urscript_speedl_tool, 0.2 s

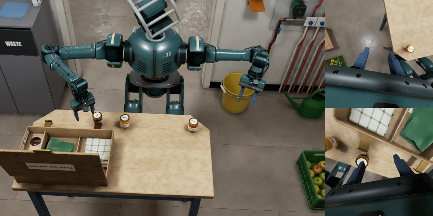R -344 1435 1195, 0 100 0, -82 -1 -57, 74. L 436 1285 1175, -17 93 -34, -90 0 45, 50. Base. Camera 1586, 2 75 66, 100 -3 0

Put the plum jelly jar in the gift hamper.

speedl(in_tool([-0.032, -0.111, 0.025, 0.02, -0.02, 0.63]), a=5) # right
rq_move(84) # right
speedl(in_tool([0.000, 0.000, 0.000, 0.00, 0.00, 0.00]), a=5) # left
rq_move(139) # left
set_base([0.000, 0.000, 0.00])
